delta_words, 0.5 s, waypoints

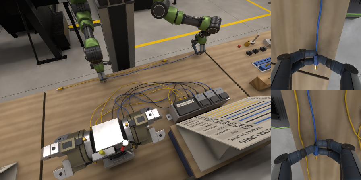R -224 671 528, 7 98 -21, 34 -22 -92, 3, tips 0 -10 128, 12 9 131, -12 11 131. L 467 671 778, 7 98 -20, -32 22 92, 3, tips 0 11 128, 12 -9 131, -12 -10 131. Base. Camera 691, -1 84 55, 100 1 0

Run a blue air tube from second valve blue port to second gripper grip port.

R right 9 up 44 near 42 tipnear 5 ccw 15 tipright 1 close 3t500508495i500492495m500491495 L left 13 up 45 near 52 cw 15 close 3t500493497i500507496m500508496 B500500500
